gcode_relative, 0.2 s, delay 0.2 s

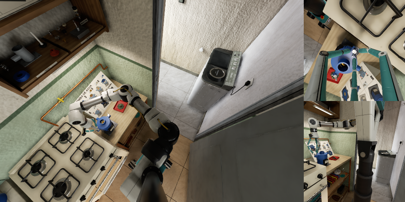R 550 56 986, 0 0 -100, 97 25 0, 32, tips 0 -22 200, 20 12 200, -19 11 200. Base. Camera 19 -55 1984, 28 -36 -89, -78 -62 0

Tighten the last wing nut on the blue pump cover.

G91 G1 X0.4 Y-0.5 Z-10.3 A0.0 B0.0 C0.0 S32.1
